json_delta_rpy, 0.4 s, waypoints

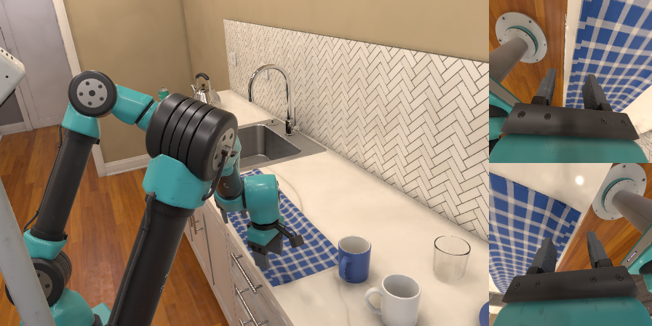R 484 -118 985, 3 1 -100, -97 -23 -3, 53. L 550 104 984, 4 -2 -100, 91 -41 4, 47. Camera -72 -760 1639, 56 71 -42, 76 -65 -9

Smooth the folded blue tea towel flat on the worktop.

{"right": {"position": {"x": -3.6, "y": 28.1, "z": 34.8}, "rotation": {"roll": -0.1, "pitch": 1.2, "yaw": -2.2}, "grip": 0.90}, "left": {"position": {"x": -1.4, "y": 61.1, "z": 34.9}, "rotation": {"roll": 0.9, "pitch": 1.0, "yaw": -5.6}, "grip": 0.90}}
